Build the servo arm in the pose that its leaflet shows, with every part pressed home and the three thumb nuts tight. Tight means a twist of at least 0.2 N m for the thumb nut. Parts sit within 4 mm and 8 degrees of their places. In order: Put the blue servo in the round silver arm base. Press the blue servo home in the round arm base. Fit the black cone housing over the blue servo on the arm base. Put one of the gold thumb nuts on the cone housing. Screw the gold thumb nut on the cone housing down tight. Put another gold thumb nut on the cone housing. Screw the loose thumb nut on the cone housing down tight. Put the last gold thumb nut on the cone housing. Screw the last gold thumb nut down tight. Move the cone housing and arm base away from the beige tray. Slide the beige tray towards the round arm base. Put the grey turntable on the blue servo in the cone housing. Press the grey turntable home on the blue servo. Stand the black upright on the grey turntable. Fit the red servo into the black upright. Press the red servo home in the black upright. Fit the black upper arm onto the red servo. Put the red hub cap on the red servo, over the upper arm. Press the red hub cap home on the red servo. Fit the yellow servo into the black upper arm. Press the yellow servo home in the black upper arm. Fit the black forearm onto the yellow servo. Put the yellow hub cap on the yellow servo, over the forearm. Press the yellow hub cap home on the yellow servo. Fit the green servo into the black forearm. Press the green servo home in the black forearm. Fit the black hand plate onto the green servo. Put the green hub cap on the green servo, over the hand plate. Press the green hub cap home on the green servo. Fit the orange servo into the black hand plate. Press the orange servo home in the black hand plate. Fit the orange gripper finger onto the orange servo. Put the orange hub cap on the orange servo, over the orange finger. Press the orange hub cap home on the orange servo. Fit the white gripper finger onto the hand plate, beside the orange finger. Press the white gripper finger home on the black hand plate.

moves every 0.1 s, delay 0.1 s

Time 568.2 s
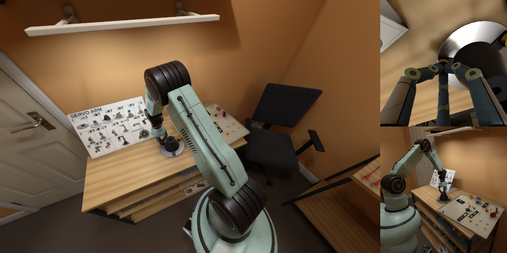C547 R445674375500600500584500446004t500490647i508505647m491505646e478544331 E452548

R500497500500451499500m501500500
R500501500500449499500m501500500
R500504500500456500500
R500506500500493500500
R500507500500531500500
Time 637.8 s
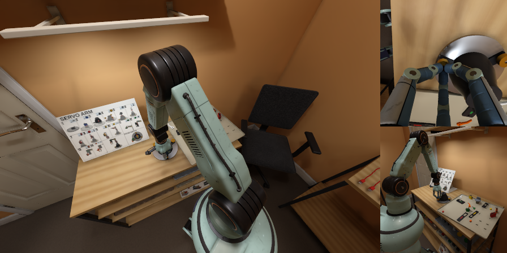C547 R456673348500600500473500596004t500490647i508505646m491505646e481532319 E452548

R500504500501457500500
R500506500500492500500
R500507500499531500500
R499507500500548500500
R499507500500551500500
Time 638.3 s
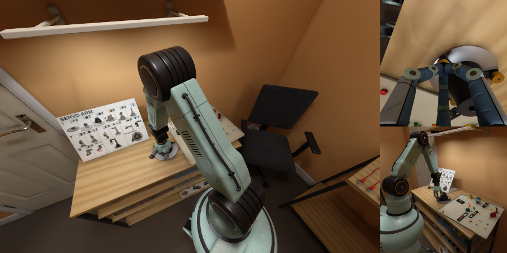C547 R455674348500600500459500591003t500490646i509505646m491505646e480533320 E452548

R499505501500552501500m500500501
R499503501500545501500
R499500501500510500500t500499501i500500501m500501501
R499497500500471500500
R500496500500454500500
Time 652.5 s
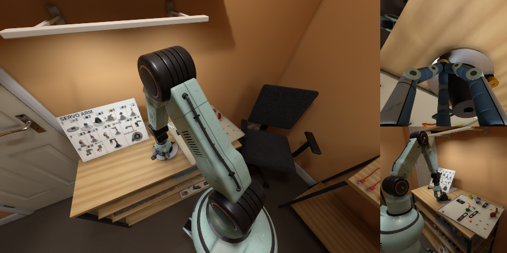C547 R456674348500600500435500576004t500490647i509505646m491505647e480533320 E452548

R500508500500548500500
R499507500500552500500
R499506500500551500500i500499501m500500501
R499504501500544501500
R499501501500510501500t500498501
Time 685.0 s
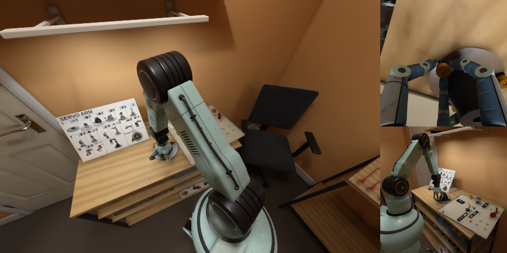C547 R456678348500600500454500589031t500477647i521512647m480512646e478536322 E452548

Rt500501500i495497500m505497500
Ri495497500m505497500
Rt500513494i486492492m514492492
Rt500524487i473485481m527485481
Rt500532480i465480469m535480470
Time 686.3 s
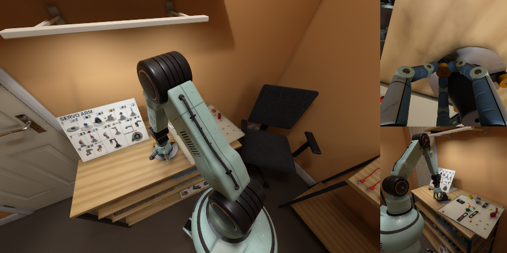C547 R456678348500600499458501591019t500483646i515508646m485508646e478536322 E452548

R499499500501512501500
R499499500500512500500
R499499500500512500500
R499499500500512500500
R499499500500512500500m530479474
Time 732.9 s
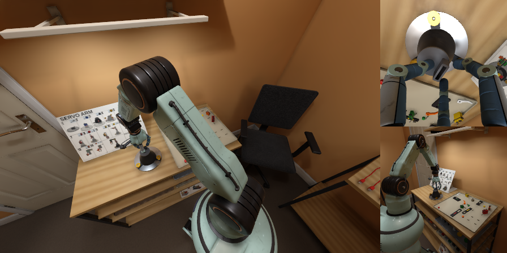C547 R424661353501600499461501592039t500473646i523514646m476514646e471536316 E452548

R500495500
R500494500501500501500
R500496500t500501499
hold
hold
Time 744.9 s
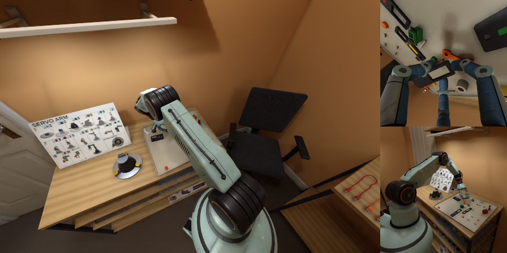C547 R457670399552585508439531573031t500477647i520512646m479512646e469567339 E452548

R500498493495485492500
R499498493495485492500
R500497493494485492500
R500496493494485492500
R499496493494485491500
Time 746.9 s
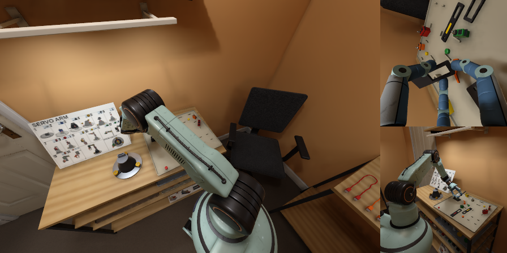C547 R454662389570558541442580485031t500477646i520512646m479512646e458563326 E452548

R497495496495488492500
R495494495494487490500
R495494496495487490500
R494494496495487489500t499509496i494495497m512492494
R494494495495487489500
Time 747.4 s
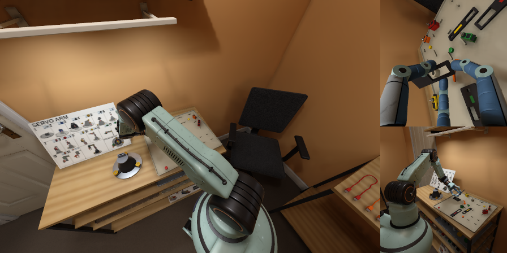C547 R452659387569551551460586467031t500477646i520511646m479512646e456562323 E452548

R493494495495487489500
R492493495495487489500
R492494496496488489500
R492494496496488489500
R492494495496488488500
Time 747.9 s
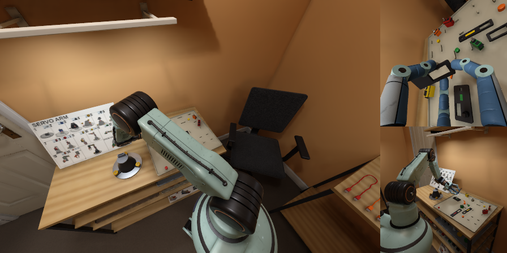C547 R448655385565542563489587453031t500477646i521511646m480513646e454561318 E452548

R492494495496488488500
R491494494496488488500
R490493494496488488500t499510497i493497498m510491495
R490494494496488488500
R489494494497488488500
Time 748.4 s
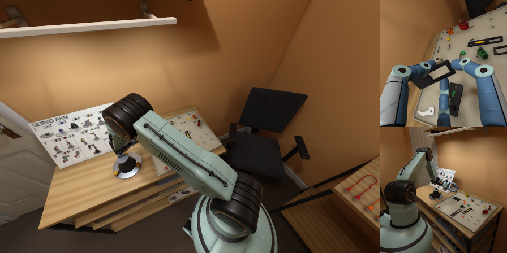C547 R443651383558534574520582446031t500477646i521511646m480513646e452559314 E452548

R489494494497488487500
R489494493497488487500
R489494493498488487500
R488494492498488487500
R487494492498489487500t499509496i492496497m509491495
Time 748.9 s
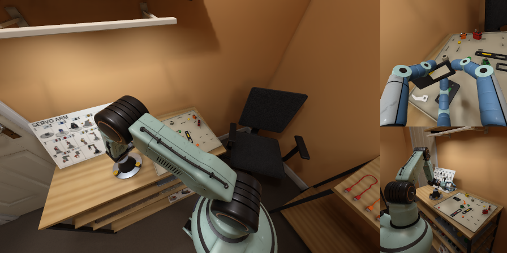C547 R436648379547526585551570450031t500477647i521512646m480513646e450558309 E452548

R488494492498489487500
R487494491498488487500
R487494491499489486500
R487494490500489486500
R487495489500489486500
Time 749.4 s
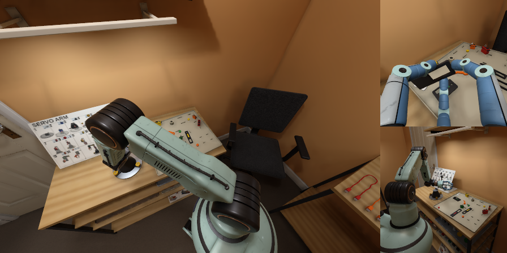C547 R429644375533518592577552462031t500477646i520512646m479512646e448557304 E452548

R486494489500488486500
R486495489500488486500
R486495488500489486500
R486495487501489486500
R486495486501489486500
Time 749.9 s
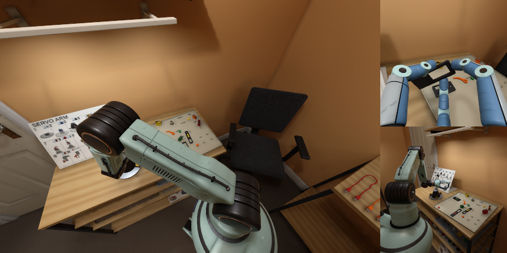C547 R420641369517512598594529480031t500477646i520512646m479512646e447555299 E452548

R486495486502489486500
R485495486502489486500
R485495485502489486500
R486496484503489487500
R486496484503490487500
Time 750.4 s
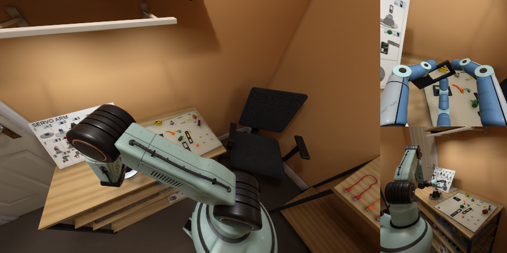C547 R412638361498507600600502502031t500477646i520512646m479512646e446554294 E452548

R487496483503490487500
R486496482504489487500
R487497482504489486500
R487497481505489486500
R487496480505489487500
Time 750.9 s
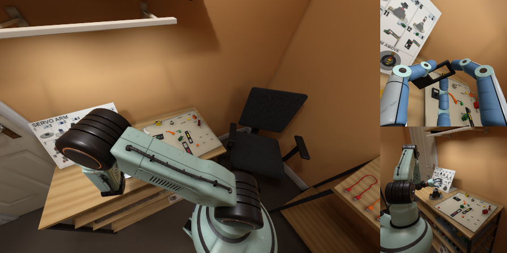C547 R404636351480503598595476520031t500477646i520512646m479512646e446553289 E452548

R487497479505489488500
R488499480505490488500
R489501482505491489500
R492504486504493492500
R495507491503495495500
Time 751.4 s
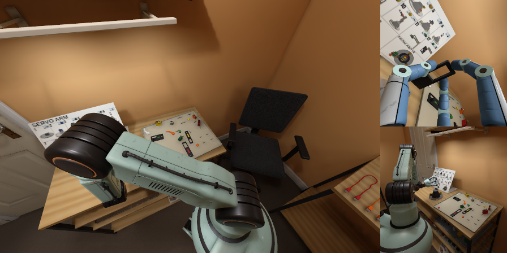C547 R397635340462501593582454534031t500477646i520512646m479512646e445552285 E452548

R497507496502497497500
R499506499
hold
Rm509490496
hold
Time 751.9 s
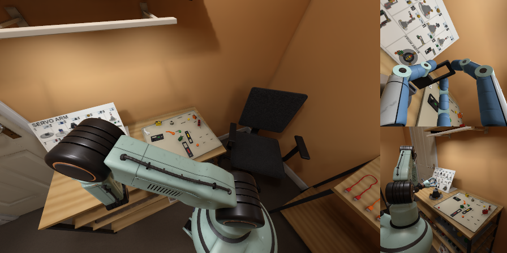C547 R396638339459500591579450535031t500477646i520512646m479512646e444554284 E452548

hold
R500504501
R501507501
R501508501499499500500
R500507501
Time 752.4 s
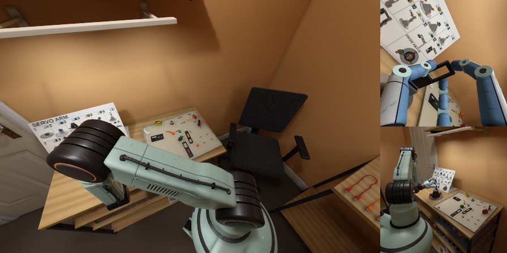C547 R396640339459500591579450536031t500477646i520512646m478512647e443556284 E452548

hold
R500501500t499509497m511491495
hold
hold
R500500500501500499500
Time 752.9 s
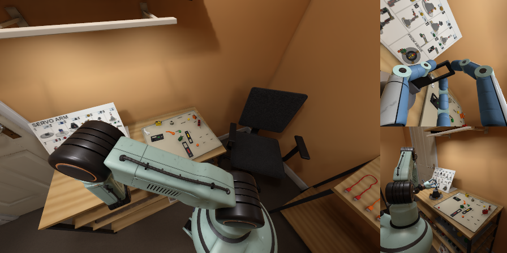C547 R396642339458501591579450536031t500477647i520512646m479512647e442557285 E452548

R500501500501501497500
R499502500501501497500t499510496m511492495
hold
R500502500
R500504500
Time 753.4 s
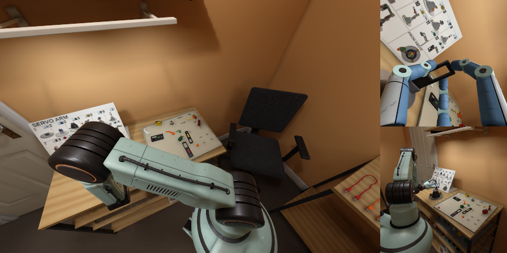C547 R396642339459501591577447535031t500477647i520512646m479512647e442557284 E452548

R500506500
R500505500
R500505500
R500505500
R500505500
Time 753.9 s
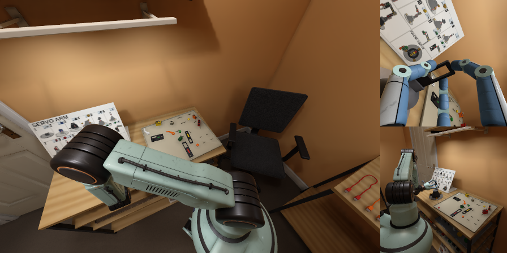C547 R396645339459501591577447535031t500477647i520512646m479512647e441560285 E452548

R500504500
R501503500
R500502500
R500502500i494495497
R500502500
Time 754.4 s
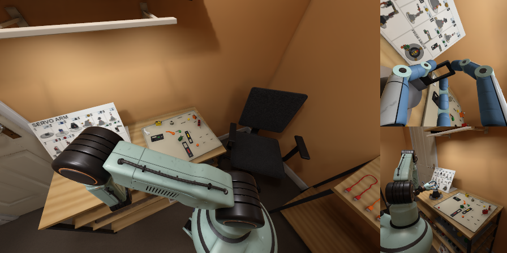C547 R396647339459501591577447535031t500477647i520512646m479512647e440561285 E452548

R500500500
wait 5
Rt499506498i496496498m507494497
Rt500501500i499499500m502499500
Rt500498500i501501500m499501500
Rt500497500i503502500m497502500
Rt500495500i505503500m495502500
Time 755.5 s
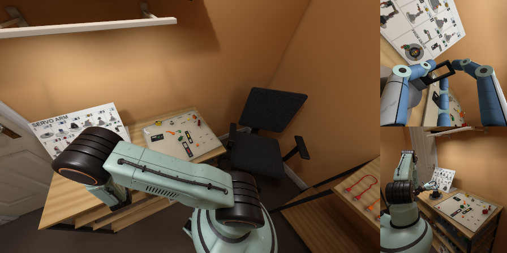C547 R396647339459501591577447535033t500475647i521513646m478513647e440561285 E452548

Rt500495500m496502500
Ri502501500
Ri501500500
hold
R501500498
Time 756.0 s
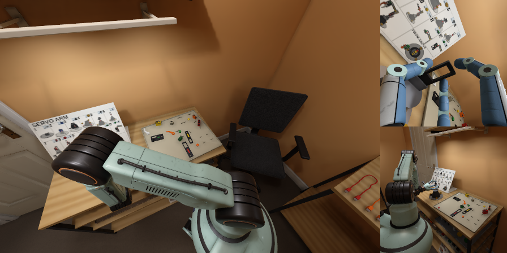C547 R396647339459501591577447535044t500470647i525515646m474515647e440561285 E452548

R502500496
R504499492
R505499488
R506500485
R507500485
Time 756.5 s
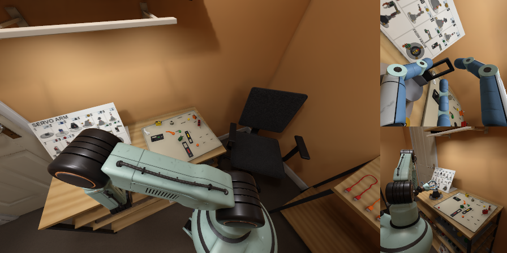C547 R397646336459501591577447535044t500470647i526515646m474515647e440561282 E452548

R506500487
R504500491
hold
hold
hold
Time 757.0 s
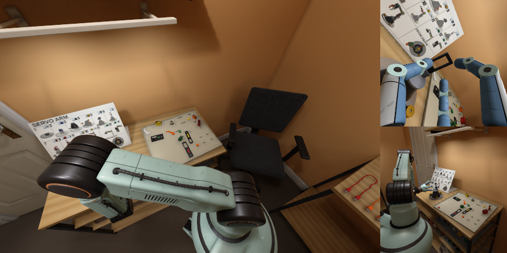C547 R400646330459501591577447535044t500470647i526515646m474515647e440560278 E452548

R506499501t500499500i501501500
R513498502
R524496504
R534495507
R540494510499502501500
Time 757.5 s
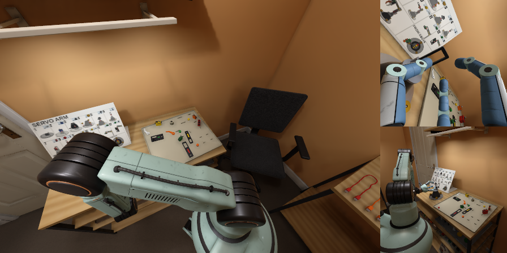C547 R406645331459501591577447535046t500469647i527516646m474515647e441559279 E452548

R539494512499504503500
R533495513498506506500
R526496516497508509500
R519497517497509511500
R515498518497511513500
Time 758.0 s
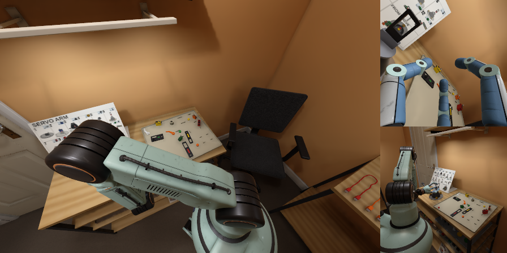C547 R425642338466501594584455531046t500469647i527516646m474515647e443555284 E452548

R514498517496511514500
R514498517496511514500
R514498516497511513500
R514498515498510513500
R515499514498510514500
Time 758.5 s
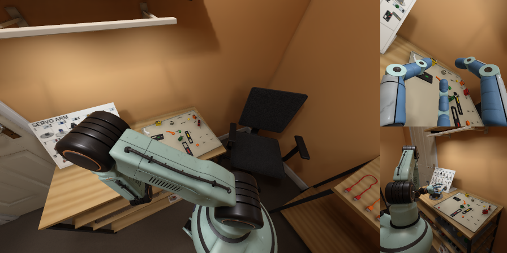C547 R434641347485501599597480515046t500469647i527516646m474515647e445554290 E452548

R515499513498511514500
R515498513499511514500
R515499513499510514500
R515499512499510514500
R515499511500511515500
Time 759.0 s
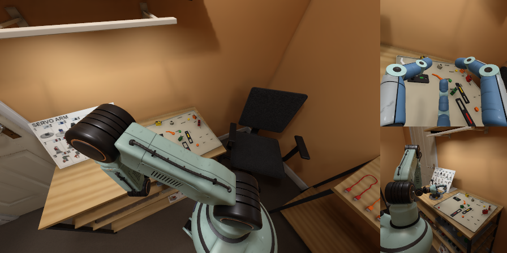C547 R442641354504502600600507496046t500469647i527516646m474515647e447553294 E452548

R515499510500510514500
R515500510500510514500
R515500509501510514500
R515500508502510514500
R515500508502511514500
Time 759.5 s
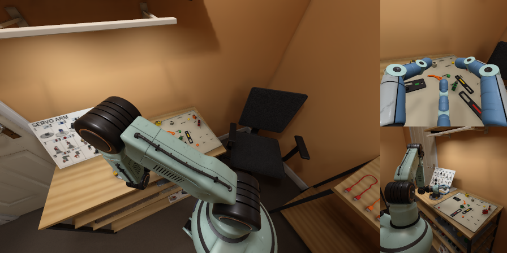C547 R451640360522505597591534478046t500469647i527516646m474515647e449551299 E452548

R514500507502511513500
R515500507502510514500
R514500506502510514500
R514500506503510514500
R514501506504510513500
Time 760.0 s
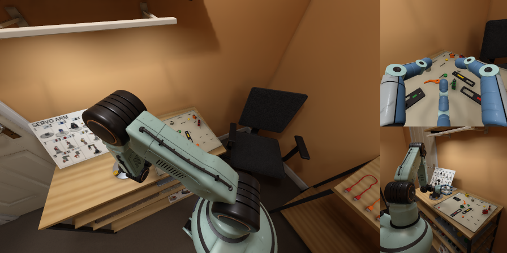C547 R460641364539509592573558463046t500469647i527516646m474515647e452550303 E452548

R513501505504511513500
R513501504504511514500
R513501504504511513500
R513501504505511513500
R513501503505511513500
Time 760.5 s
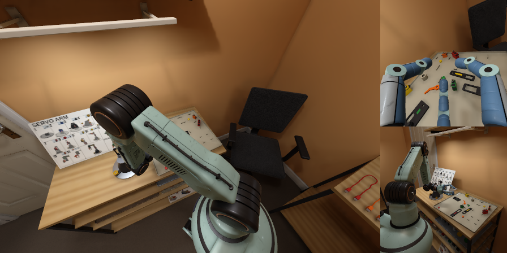C547 R468641366554514583548576457046t500469647i527516646m474515647e455548307 E452548

R512502503505511513500
R512502503506511513500
R511502502506511513500
R511501501506511512500
R511501502506511512500
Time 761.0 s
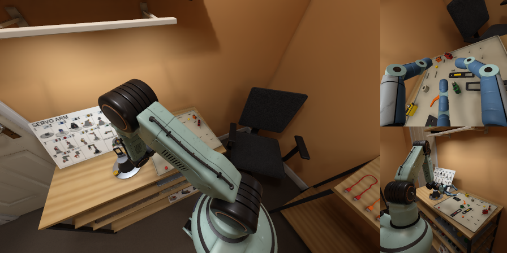C547 R475642367566520573518589459046t500469647i527516646m474515647e458547310 E452548

R510502502506511512500
R509503501507511511500
R509502500507511511500
R509502500507511511500
R509502501507511511500
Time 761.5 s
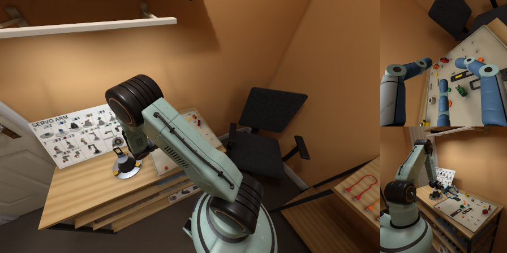C547 R481644367575527561490595471046t500469647i527516646m474515647e461546314 E452548

R507502501507511511500
R507502501508512511500
R507502500508512510500
R506503500508512510500
R506503500508512510500
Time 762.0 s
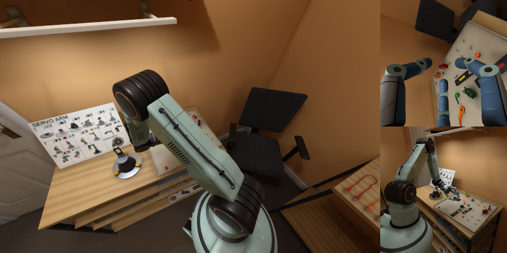C547 R485645367580535548466593490046t500469647i527516646m474515647e464544317 E452548

R506502500508512510500
R505502501508511509500
R505502501508512509500
R504502500508512509500
R504502500508512509500
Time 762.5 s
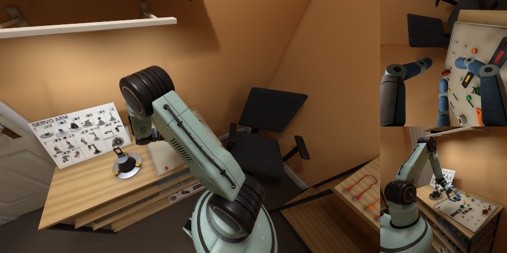C547 R488647367583543536450585514046t500469647i527516646m474515647e468543319 E452548

R503502500508512508500
R502501500505508505500
hold
R500500500
hold
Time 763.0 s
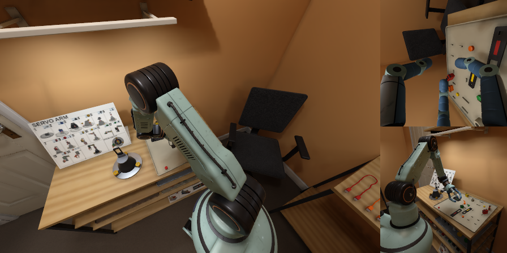C547 R490648367583549527445577532046t500469647i527516646m474515647e470542321 E452548

R500501500501500501500
R501502501504505504500
R503502501507510507500
R503502501509512508500
R502502501509513508500
R501502502509513508500
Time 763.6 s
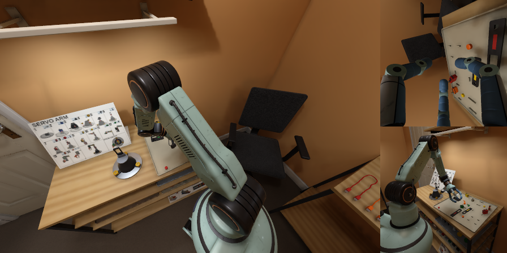C547 R491649367582553522443568546046t500469647i527516646m474515647e472541322 E452548

R501502502509513508500
R501501502508514507500
R501501502508514507500
R500501502509514507500
R500501502509513507500
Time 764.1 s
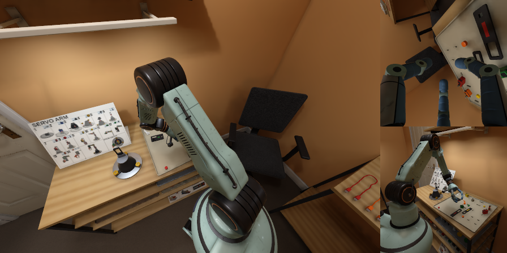C547 R491650367578562511450551570046t500469647i527516646m474515647e475540324 E452548

R500501502509514507500
R499501503508514507500
R499501504508514506500
R499500503508514506500
R499500503508514506500
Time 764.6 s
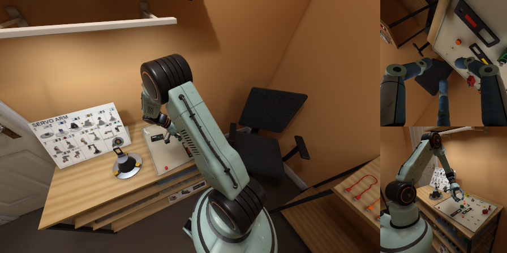C547 R490651368572570502466532589046t500469647i527516646m474515647e479538326 E452548

R499500504508514506500
R498500505508514506500
R498499505508514506500
R498499505508514505500
R498499505508514505500
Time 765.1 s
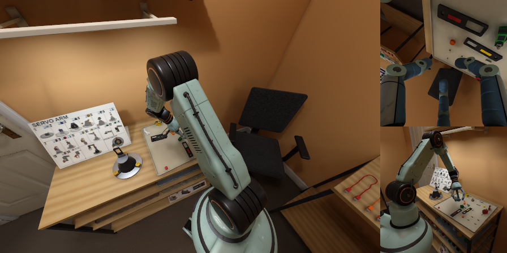C547 R489651370563577495489515598046t500469647i527516646m474515647e483537327 E452548

R498499505507515506500
R497499506507515506500
R497498506507514505500
R498498507507515505500
R497498507507515505500
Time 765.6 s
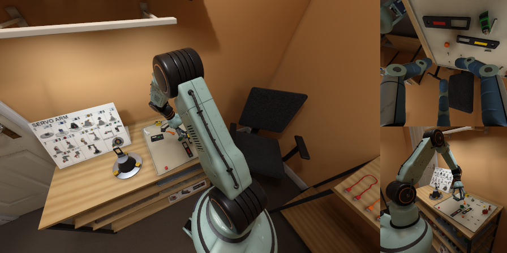C547 R488651373553584491516501599046t500469647i527516646m474515647e486535328 E452548

R497497508507515505500
R498497508507515505500
R497497508507516505500
R497497508507516505500
R498496509506515505500
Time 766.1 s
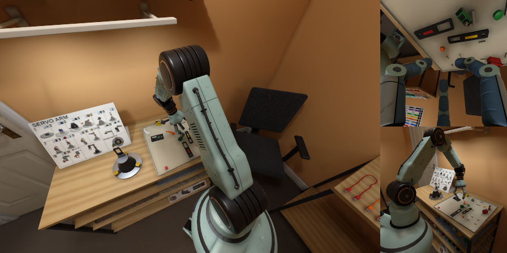C547 R486649378542590488545491589046t500469647i527516646m474515647e490534329 E452548

R497496509506515505500
R497496509506516504500
R498495510506516505500
R498494510506515505500
R498494510506515505500
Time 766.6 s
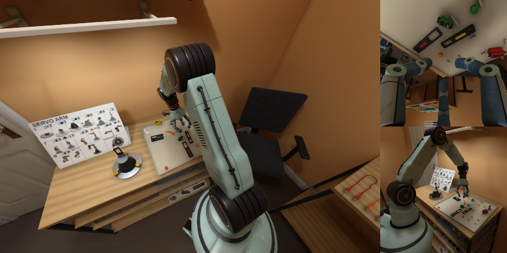C547 R484647383531594488570486570046t500469647i527516646m474516647e493533329 E452548

R498495510505516505500
R498494511505516505500
R498493512505516505500
R498493512505516505500
R499493511505515505500
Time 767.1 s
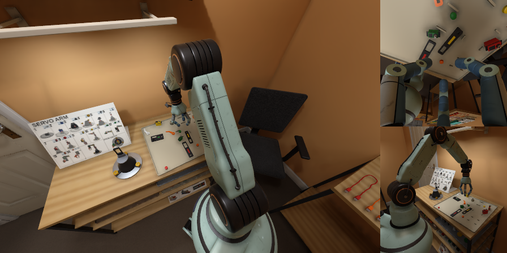C547 R482644389518598490589487544046t500469647i527516646m474516647e497531329 E452548

R499492512505516505500
R499492512504516505500
R499492513504516505500
R500492513504516505500
R503494514504514505500
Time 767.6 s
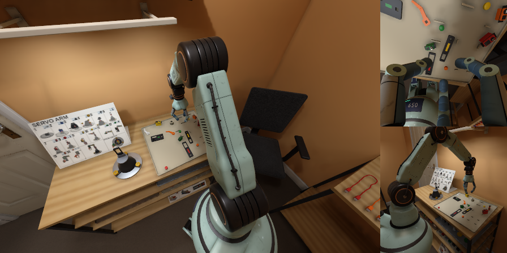C547 R481640396507600495599493514046t500469647i527516646m474516647e500530330 E452548

R508499515503512504500
R515507518502509503500
R523515521502506502500
R530523523
R535527524
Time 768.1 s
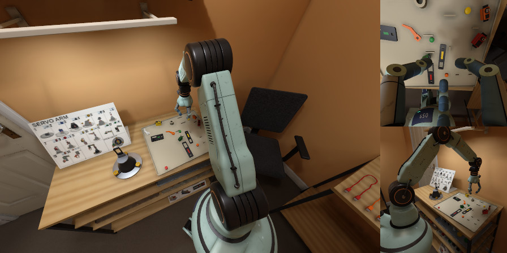C547 R487641405500600499600500493046t500469647i527516646m474516647e505532334 E452548

R537529525
R536528524
R533526522
R528522519
R520516513
